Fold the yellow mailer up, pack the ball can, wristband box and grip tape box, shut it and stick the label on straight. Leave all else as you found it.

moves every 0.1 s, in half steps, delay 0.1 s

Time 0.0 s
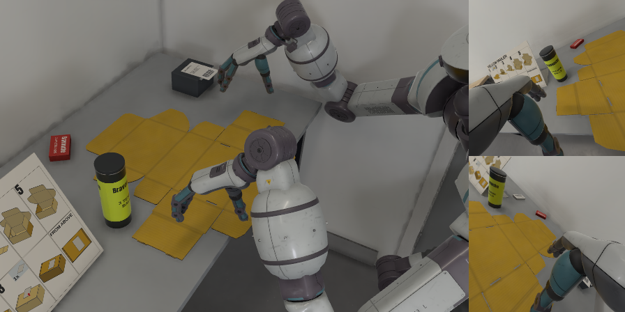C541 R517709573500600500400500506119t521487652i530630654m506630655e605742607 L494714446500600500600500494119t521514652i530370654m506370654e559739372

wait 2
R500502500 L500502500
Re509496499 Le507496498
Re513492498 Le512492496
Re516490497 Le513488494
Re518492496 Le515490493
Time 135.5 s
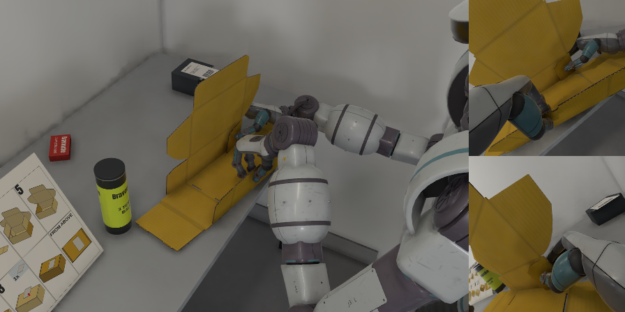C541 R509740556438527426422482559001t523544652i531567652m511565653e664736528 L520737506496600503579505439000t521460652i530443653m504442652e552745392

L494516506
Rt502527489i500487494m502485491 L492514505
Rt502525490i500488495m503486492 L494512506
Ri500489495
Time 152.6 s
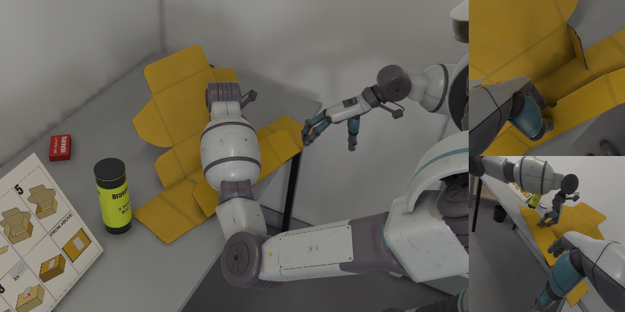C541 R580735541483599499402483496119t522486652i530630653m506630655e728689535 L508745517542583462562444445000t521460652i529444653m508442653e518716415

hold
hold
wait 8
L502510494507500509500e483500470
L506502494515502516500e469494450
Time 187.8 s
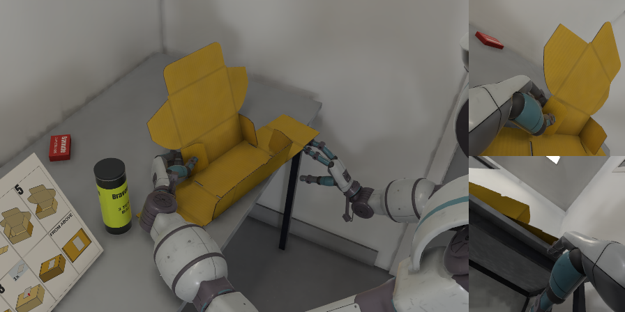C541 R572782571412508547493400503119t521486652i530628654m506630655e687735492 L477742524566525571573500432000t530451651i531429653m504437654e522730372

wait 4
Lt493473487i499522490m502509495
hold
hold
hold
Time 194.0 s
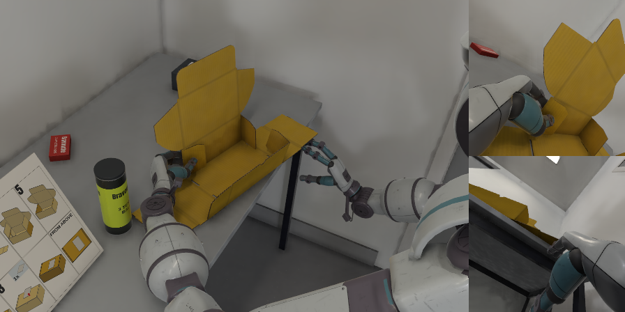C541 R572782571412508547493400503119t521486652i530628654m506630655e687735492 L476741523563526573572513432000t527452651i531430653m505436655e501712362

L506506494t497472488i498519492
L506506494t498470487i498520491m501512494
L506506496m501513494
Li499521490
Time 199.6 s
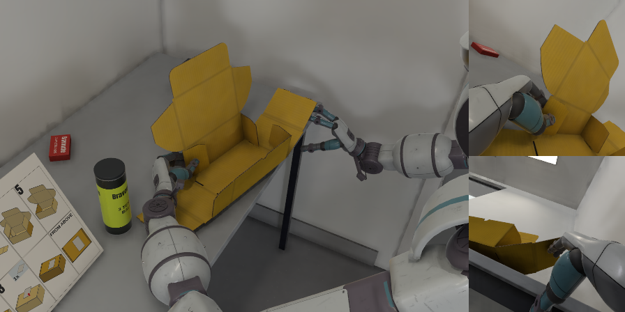C541 R567748571403514520486401503119t521486652i530631653m506630655e704713511 L477742522563526573572513432000t530452652i532430653m506438655e502714361

Li496519491
Li495517492
hold
Li497520491
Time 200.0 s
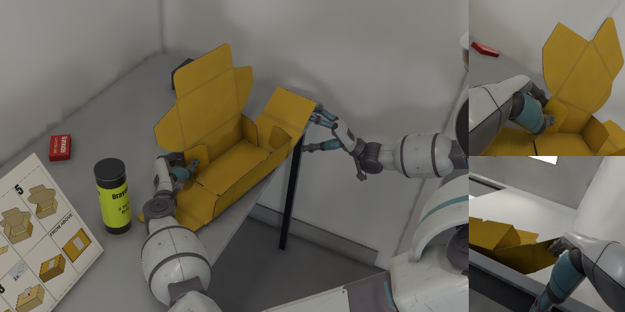C541 R567748571403514520486401503119t521486652i530631653m506630655e704713511 L477742522563527573572513432000t529452652i532430653m506437655e502714361

Ri500501500 Li498522490
Ri500499500
Li497520491
Li495518492
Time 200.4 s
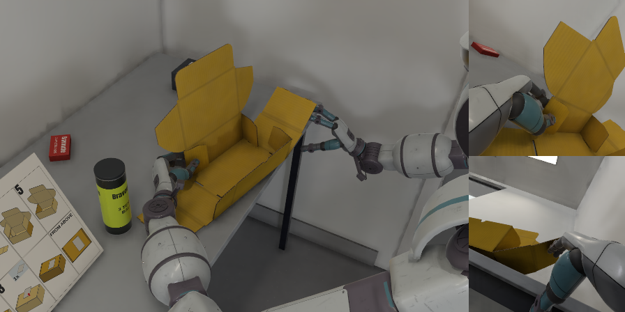C541 R567748571403514520486401503119t521486652i530629653m506630655e704713511 L477742522563526573573513432000t530452652i534430653m506437655e502714361

hold
Li496520491
Li498522489
Li499524489
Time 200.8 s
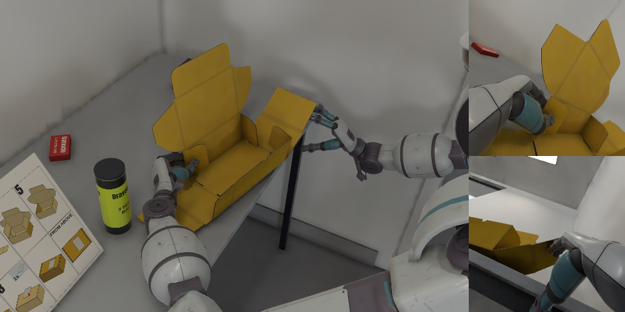C541 R567748571403514520486401503119t521486652i530630653m506630655e704713511 L477742522563526573572513432000t529451651i529429653m506437655e502714361

Ri501501500 Li501525488
Lt496475489m500508496
Lt495474488i501524489
Lt495472487i500524488
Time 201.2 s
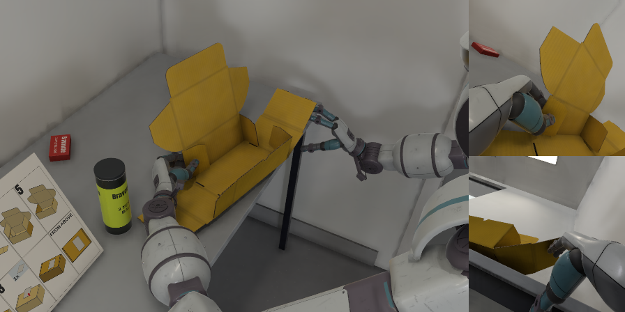C541 R567748571403514520486401503119t521486652i530630653m506630655e704713511 L477742522563526573573513432000t529452651i528430653m506438655e502714361

Ri500500499 Li502525487m501507496
hold
Ri500500499 Li496519492
Ri500499500 Li499522490
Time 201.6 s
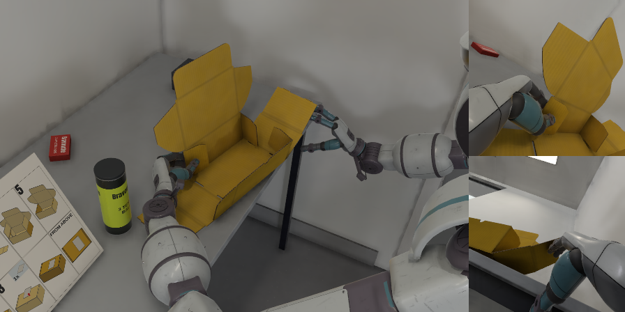C541 R567748571403514520486401503119t521486652i530629653m506630655e704713511 L477742522563526573572513432000t529452652i529430653m505437655e502714361

Ri500497501 Li500523489m501509495
Ri500495502 Li502520491m500505497
Ri500494502 Li502517492m500490500
Ri500494502 Li495518492m501490500
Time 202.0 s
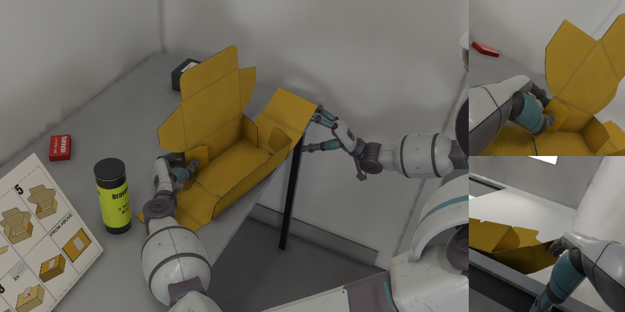C541 R567748571403514520486401503119t521486652i530624654m506630655e704713511 L477742522563526573572513432000t530452652i533430653m505436655e502714361

Ri500495502 Li497518492m502490500
Ri500496501 Li497518492m501490501
Lm499497501
R497500501 Lt499475488i500519492m499501501
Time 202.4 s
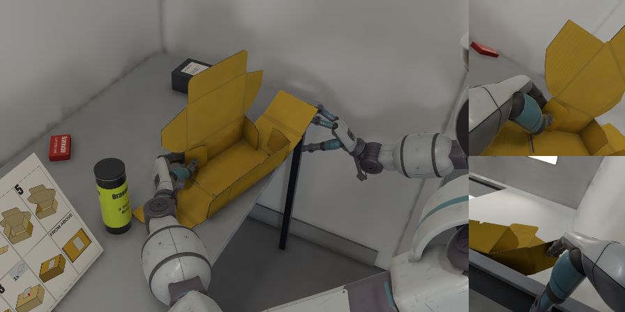C541 R567748571403514520486401502117t521486652i529617657m506630655e704713511 L478741522563526573572513432003t525449651i528428653m506423655e502714361

R497500501i500509498
Ri500512497
hold
Ri501509497
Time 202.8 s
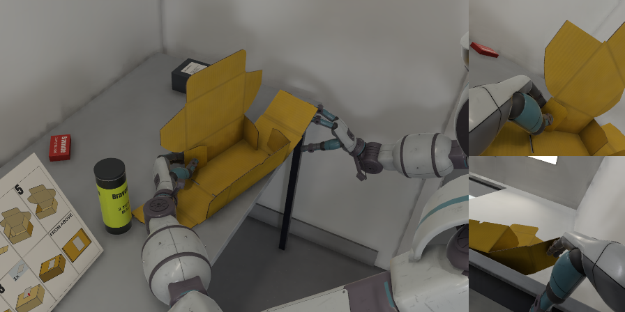C541 R567748571403514520486401503119t521486652i529625655m506630655e704713511 L478741522563526573572513432002t525448651i527428653m505425656e502714361

Ri501507498
Ri501506498
hold
hold
Ri500500499
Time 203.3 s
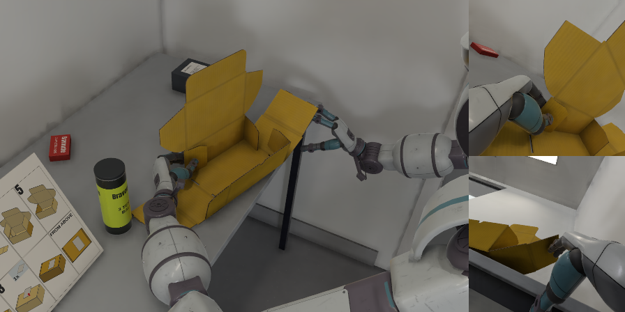C541 R567748571403514520486401503119t521486652i530632652m506630655e704713511 L478741522563526573572513432002t525448651i527427653m505425656e502714361

Ri500498500
Ri500496501
Ri499492503
Ri499490504
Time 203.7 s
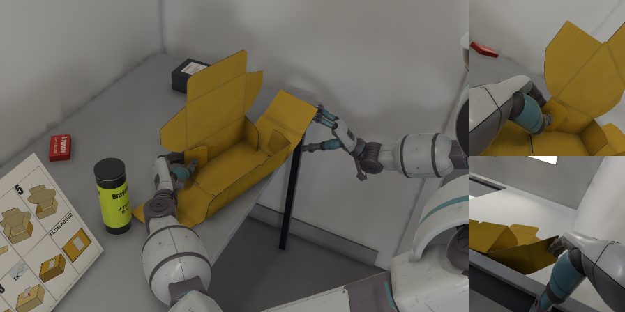C541 R567748571403514520486401503119t521486652i530628653m506630655e704713511 L478741522563526573572513432002t525448651i527427653m505425656e502714361

Ri500490503
R497496497499498497500i500496501
R493480489497498490500i501499500
R489464483497496486500i501502499e532452522
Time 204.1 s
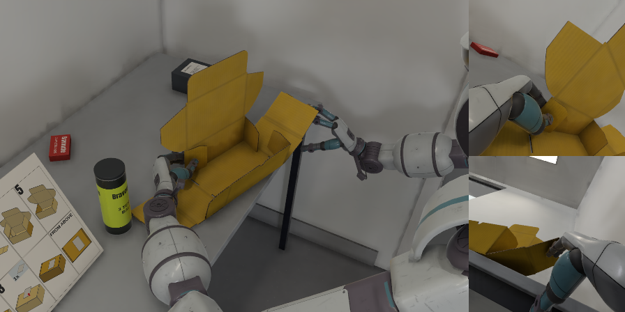C541 R567747571403515520485401503117t521486652i529617656m506630655e705712511 L478741522563526573572513432002t525448651i527427653m505425656e502714361

R486460480497494484500
R483460483498492482500i500501500
R479464488498490482500i500500501
R474466495498488482500i500499501
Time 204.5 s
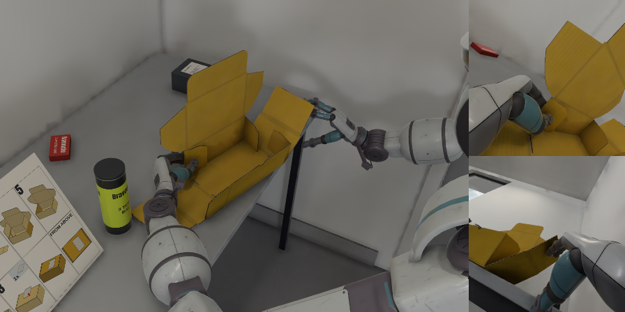C541 R564739567405528515473404504117t521486652i530618656m506630655e711702516 L478741522563526573572513432002t525448650i527427653m505425656e502714361

R471468498499488480500i500502499
R469466497499490480500i501504499
R468468495499490480500i501506498
R467470492499490480500i501504499
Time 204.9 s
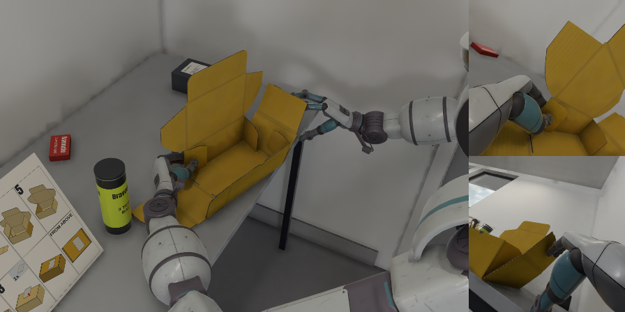C541 R558733565409541507459409503118t521486652i530620656m506630655e711689525 L478741522563526573572513432002t525448650i527427653m505425656e502714361

R467472492499490480500i500503499
R467474492499492480500
R465476490501492481500i500501500
R464478487501490481500i500499500
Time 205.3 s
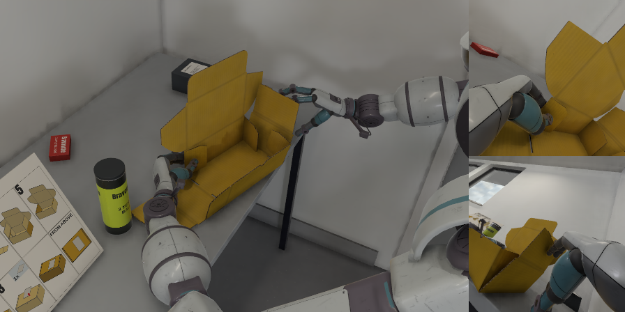C541 R551728563416554501446416501119t521486652i530622655m506630655e708676535 L478741522563526573572513432002t525448650i527427653m505425656e502714361

R462478486501490481500i500497501
R468480488500492483500
R481488493502494490500
R494496498501498496500
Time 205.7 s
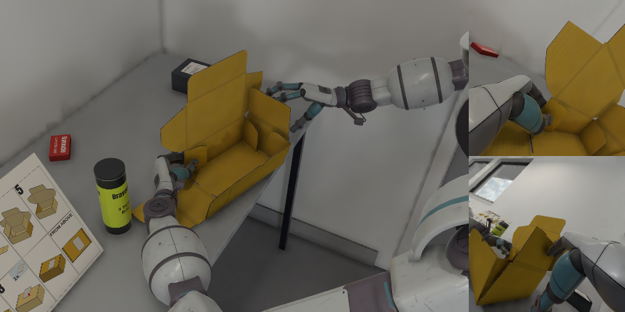C541 R544724560423564496436423497118t521486652i530619656m506630655e702664543 L478741522563526573572513432002t525448650i527427653m505425656e502714361

hold
Ri500501500
hold
hold
Ri500502499
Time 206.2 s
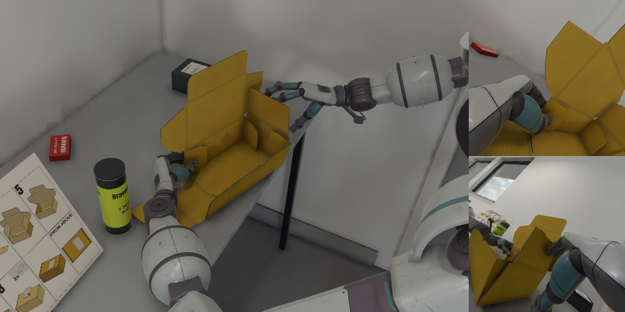C541 R544723560424564496436423496118t521486652i529620656m506630655e701662544 L478741522563526573572513432002t525448650i527427653m505425656e502714361

hold
Ri500503499
Ri500501500
hold
Rt500507502i500498501m500499500
R494490498499496496500t500510502i500497500m500496500
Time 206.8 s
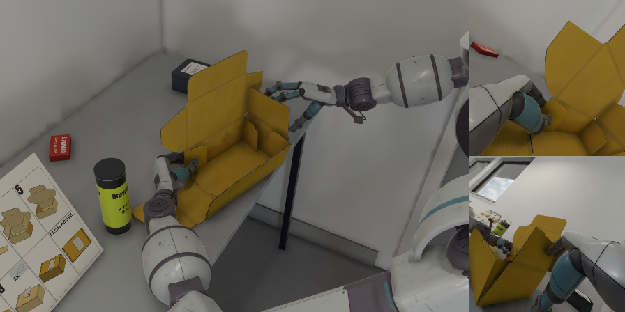C541 R544723560424564496436423496119t521486652i529621656m506630655e701662544 L478741522563526573572513432002t525448650i527427653m505425656e502714361

R487476495501492492500t500513501i501495499m500492500
R478470490501490492500t500512500i501494499m500490500
R476476485502490490500t500510500i501494499m500489500
R475480482502492490500t500504500i500498499m500489500
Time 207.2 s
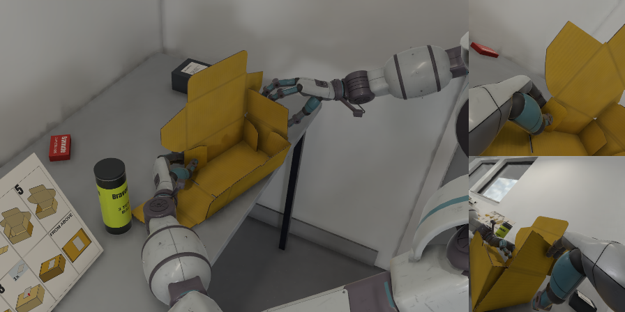C541 R542720559426567492433426493098t521500653i530615655m506623655e698654548 L478741522563526573572513432002t525448650i527427653m505425656e502714361

R475482482502492490500t500505500i500498500m500489500
R476486483501488492500t500503500i500497500m500495500
R476490485501486492500t500501500i500499500m500500499
R478496485501486492500t500513500i500491500m500497500
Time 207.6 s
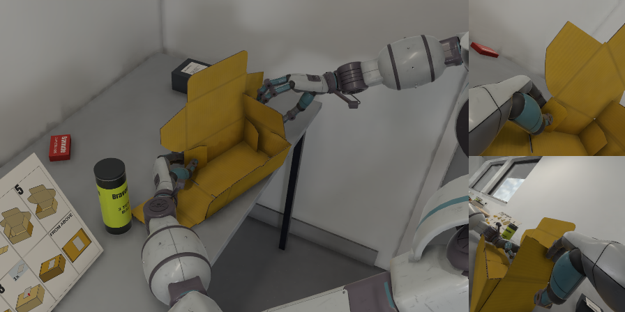C541 R537716555432572488429431487083t521507653i530609655m506610655e693650551 L478741522563526573572513432002t525448650i527427653m505425656e502714361

R480500484501486492500t501525498i500485499m500492499
R482504485502486490500t501528497i500483499m500489499
R483508488503484491500t500490500i501508500m500501500
R483510489503482491500i501517500
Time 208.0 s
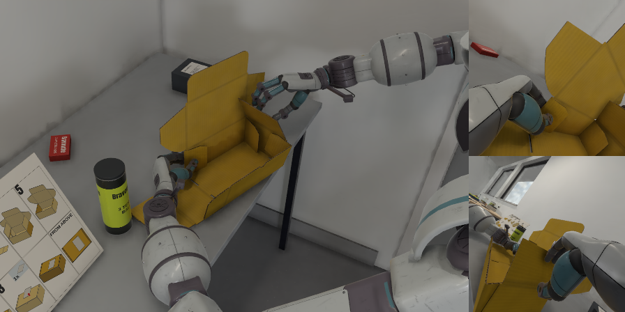C541 R533716551438577482426436479050t522528652i529595654m506603654e689653552 L478741522563526573572513432002t525448650i527427653m505425656e502714361

R485512488503480491500i501521500
R486512491504480489500i501513499
R487514489504482489500t500497500
R487516489503482491500
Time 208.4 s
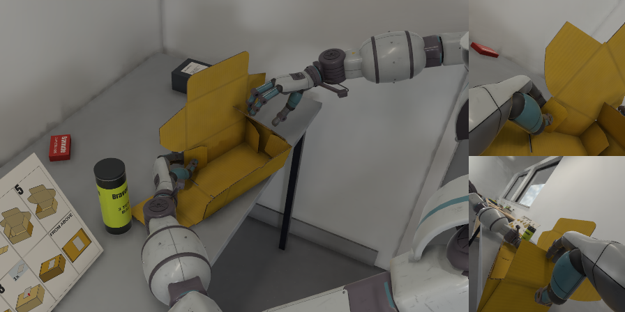C541 R531718549446581476426441467081t522509653i530613654m506608654e683657554 L478741522563526573572513432002t525448650i527427653m505425656e502714361

R489518490503482491500i501500500
R490518492505480491500i500498500
R492518493505480491500i500495501
R492520493506482489500i500494501
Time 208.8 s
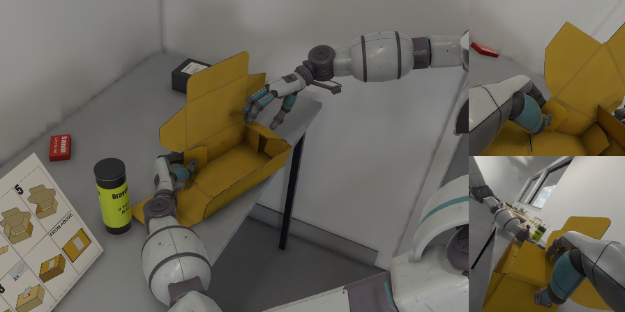C541 R529721546455585472428447455084t521507653i530616654m506608654e676662555 L478741522563526573572513432002t525448650i527427653m505425656e502714361

R492522493509482488500i500495501
R493516495505486491500i500496500
hold
R499504502501498498500
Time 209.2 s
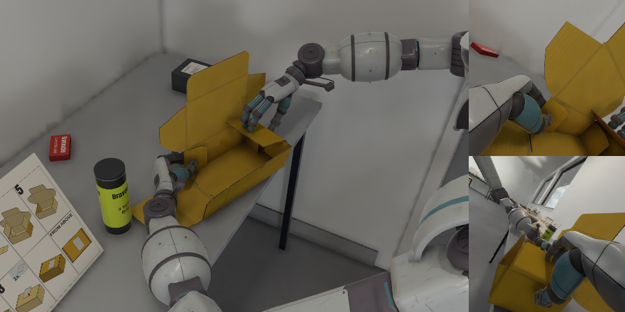C541 R528725545464589471431454444081t521507653i530609655m505608654e670666556 L478741522563526573572513432002t525448650i527427653m505425656e502714361

Rm501500501
Rt500499500i500499500
R499506497504498495500t500503500i500496500m500496500
R501512492508496490500t500504500i500495500m500495500
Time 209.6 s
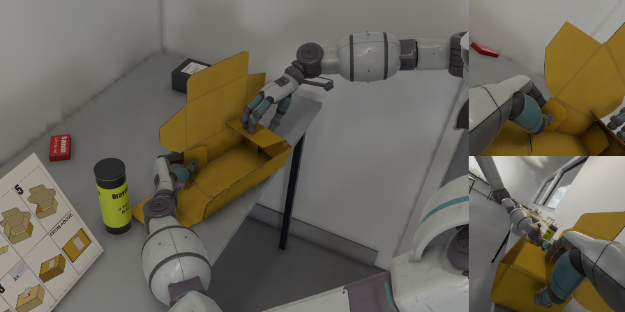C541 R528725545465589471431454444081t521507653i530608655m506609655e669666556 L478741522563526573572513432002t525448650i527427653m505425656e502714361

R499516491512492485500t500504500
R496518492514490484500t500504500m500495500
R494516498514490486500t500509500i499493500
R496518499514490486500t501523498i499485499m500493499
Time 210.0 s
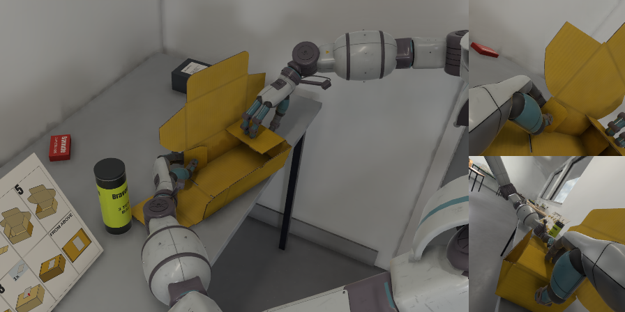C541 R528728544474594476430465437073t522511653i530603655m505605654e666665557 L478741522563526573572513432002t525448650i527427653m505425656e502714361

R499518502514494486500t502531495i499480497m501489498
R502520501514498484500t499494500i500504500m501500500
R504524499512498485500t499489500i501506500
R506530502512498485500t499487500i501507500m500502501
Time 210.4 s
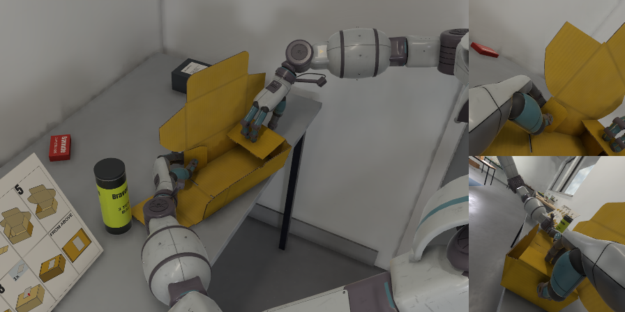C541 R529730544483597484431477432057t522522653i529598654m506601653e662665558 L478741522563526573572513432001t524448650i527427653m505425656e502714361

R506532502510500489500t500494500i501504500m501501502
Rt501500500
R504532501t500502500m501499504
R502532501503498491500m501498504
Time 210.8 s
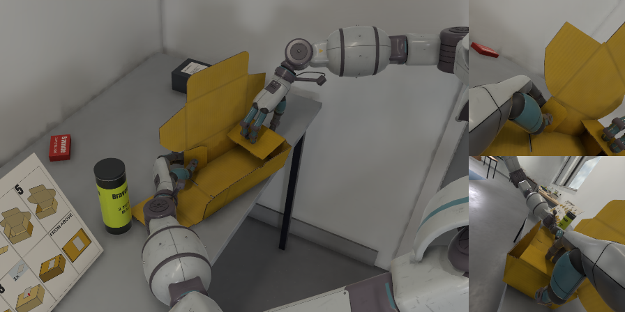C541 R529730545486598489430482431074t521511653i530605654m506605652e661664558 L478741522563526573572514432001t524447650i526426653m505425656e502714361

Rt500501500i500499501m501497505
Ri500498501
Rm500496504
Ri500498500m500496504
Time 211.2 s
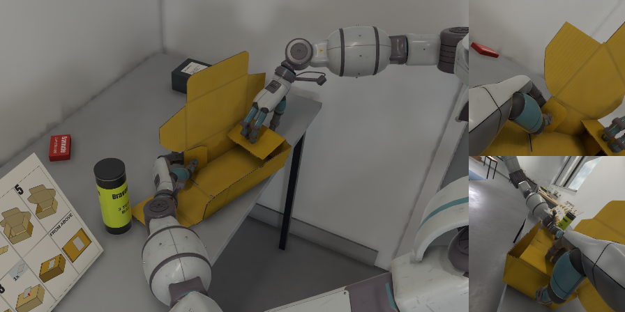C541 R529730545485598488430482431071t521513653i530605655m506605654e661664558 L478741522563526573573514432001t524447650i526426653m505425656e502714361

Ri500498500
Ri500497500
Ri500499499
hold
hold
Rm501496503
hold
hold
hold
hold
hold
hold
hold
Rm500495502
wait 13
Rm500494501
hold
hold
R504526501501500492500
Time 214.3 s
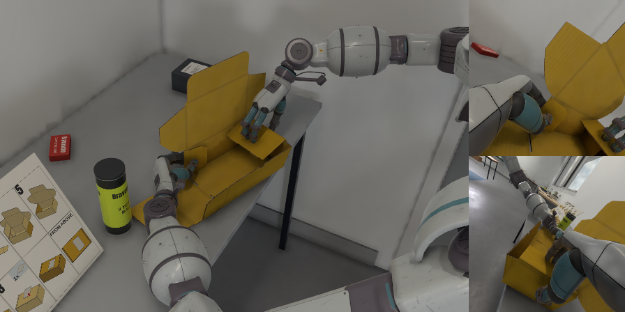C541 R529730544485598488430481431069t521513653i530603654m505603654e661664558 L478741521563526573573514432001t524447650i526426653m505425656e502714361

R503518499498502495500
R500510500496502499500m501494502
R500502500496502501500m501495502
R500494500493502502500
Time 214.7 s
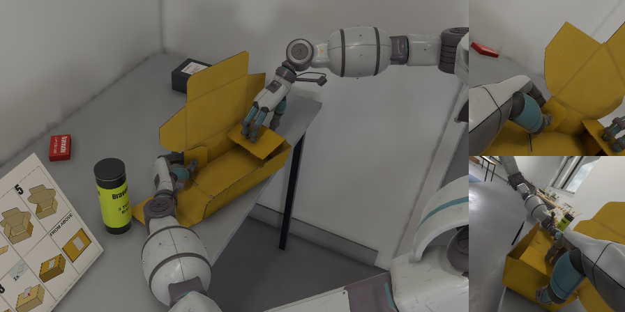C541 R529730544483598486430478432068t521513653i530603654m505602655e662664558 L478741522563526573572513432001t524447650i526426653m505425656e502714361

R498488499492502504500m501498500
R498482499494504506500 L497508501496500499500
R498482499494504506500m501501499 L497508503495500496500
R499490497m500502499 L495508502495500496500
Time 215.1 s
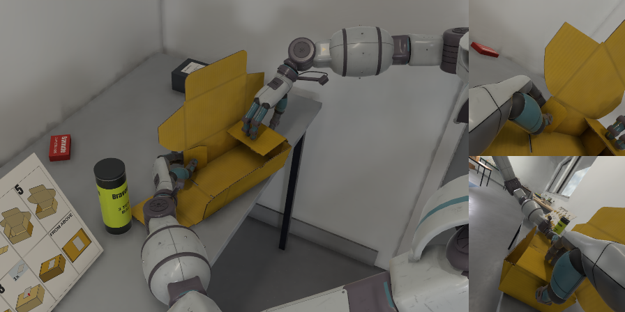C541 R529727544479596481430472435067t521513653i530603654m506598656e664664558 L477741522563526573573512432001t524447650i526426653m505425656e502713361

R498500499497500501500m500503499 L495508502494500494500
L495510502494500494500
Rm499503499 L495510502493500495500
R498502499
